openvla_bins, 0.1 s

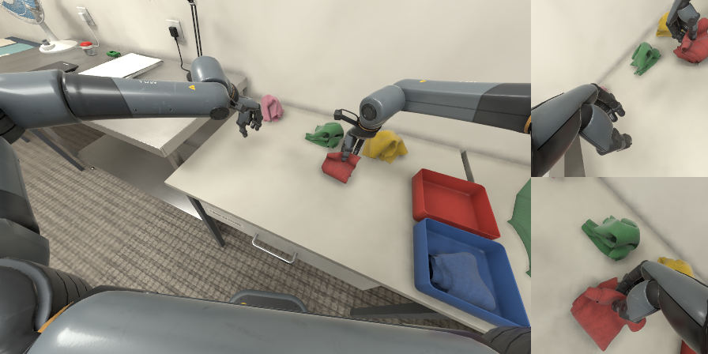R 280 -69 636, -13 83 55, 37 -47 80, 2, tips 18 41 122, 25 59 124, 6 60 124, -13 55 121. L -52 -161 608, 0 62 79, -62 62 -49, 34, tips 17 -22 124, 26 -72 125, 6 -72 125, -15 -73 121. Base. Head 6 52. Camera 1315, 0 -62 -79

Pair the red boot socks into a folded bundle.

129 127 129 128 128 128 0 128 128 128 128 128 128 128 128 128 128 128 128 128 128 128 128 128 128 91 128 128 128 128 128 128 128 128 128 128 128 128 128 128 128 128 128
